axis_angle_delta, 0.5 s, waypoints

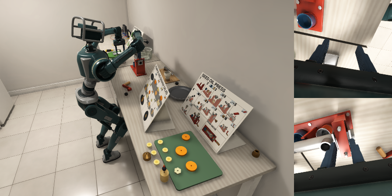R 448 -22 180, 0 0 -100, -20 -98 0, 30. L 345 186 193, 0 0 -100, -98 20 0, 62. Base. Camera -256 -1481 785, 38 74 -55, 87 -49 -5

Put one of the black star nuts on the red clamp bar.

right position: 0.0 0.0 3.2; rotation: -0.94 -0.27 0.23 0.1
left position: 0.0 0.0 0.0
